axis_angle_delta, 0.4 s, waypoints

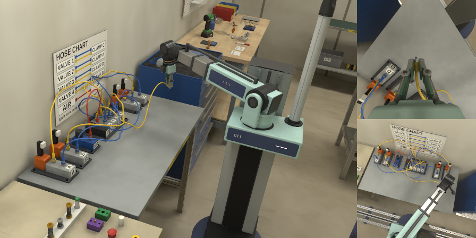R -234 -544 179, -12 11 -99, 65 76 0, 11. Base. Camera 1712 34 1020, -86 -22 -46, -30 94 12

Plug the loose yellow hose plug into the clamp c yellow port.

position: 2.8 -13.7 0.7; rotation: -0.67 -0.74 -0.07 30.2; gripper: 0.0
base: 0.0 0.0 0.0
